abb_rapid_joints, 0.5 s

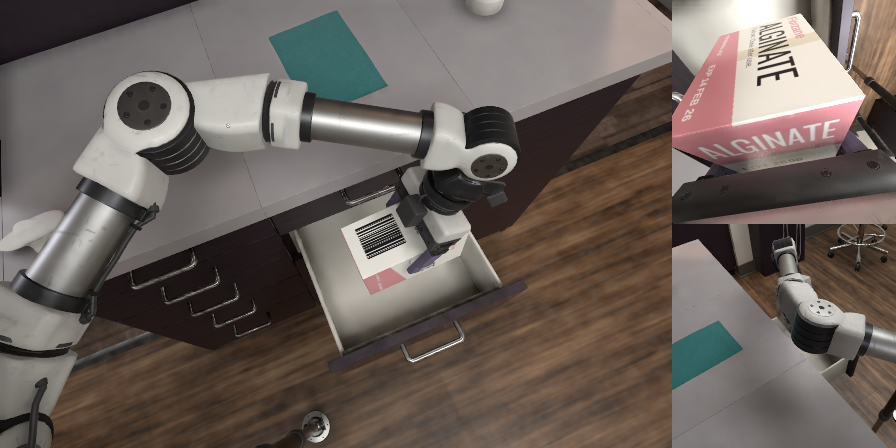R joints 42 100 100 79 67 101 -29, 337 -507 890, 0 38 -92, -100 0 0, 88. Torso joints 605. Camera 149 -363 1469, 40 -9 -91, -37 -93 -7
MoveAbsJ [41.9,99.8,100.3,79.1,67.2,101.5,-29.5], vmax, fine, tool0;
g_MoveTo 88.3;
Set_torso [604.6];

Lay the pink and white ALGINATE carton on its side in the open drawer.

MoveAbsJ [50.0,88.9,108.4,66.1,70.9,99.7,-23.9], vmax, fine, tool0;
g_MoveTo 78.2;
